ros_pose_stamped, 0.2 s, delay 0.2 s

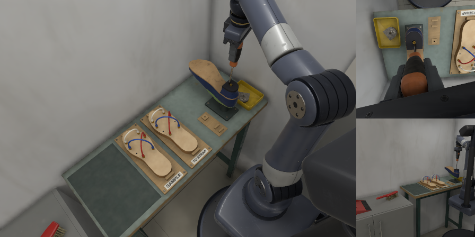R 391 -176 326, 2 1 -100, -21 98 0, 29. Base. Camera 56 363 884, 43 -35 -83, -70 -71 -7
pose: {position: {x: 0.3908, y: -0.1757, z: 0.3263}, orientation: {x: -0.106, y: 0.994, z: 0.002, w: 0.010}}
gripper: {position: 0.0292}
base: {forward: 0.0000, left: 0.0000, turn_left: 0.000}

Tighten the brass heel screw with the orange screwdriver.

pose: {position: {x: 0.3904, y: -0.1770, z: 0.3291}, orientation: {x: -0.083, y: 0.997, z: 0.005, w: 0.006}}
gripper: {position: 0.0000}
